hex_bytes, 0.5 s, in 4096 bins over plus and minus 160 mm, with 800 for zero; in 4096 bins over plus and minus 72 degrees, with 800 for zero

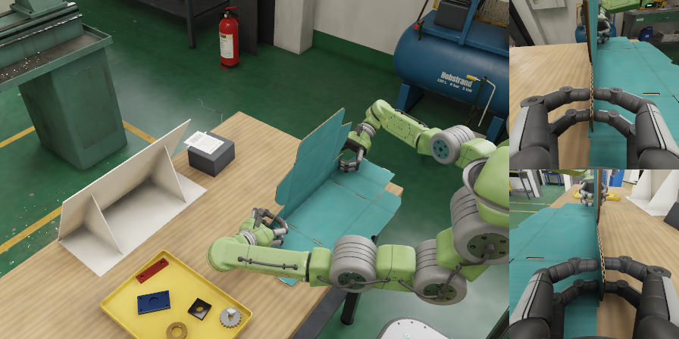R 279 988 1096, -62 38 -68, -76 -8 65, 0, tips 18 0 123, 18 15 126, -18 16 126, -18 0 129. L 67 973 845, 54 38 75, 78 9 -61, 0, tips 18 4 128, 18 -12 125, -18 -10 130, -18 5 129. Base. Camera 1018, 0 67 74, 100 0 0

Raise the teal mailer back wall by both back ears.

81E8198116EE7E2984FFF8008008008008008008008008008008008008177CE8009107E3688FFF8008008008007F380E8008008008007FE80C800800800
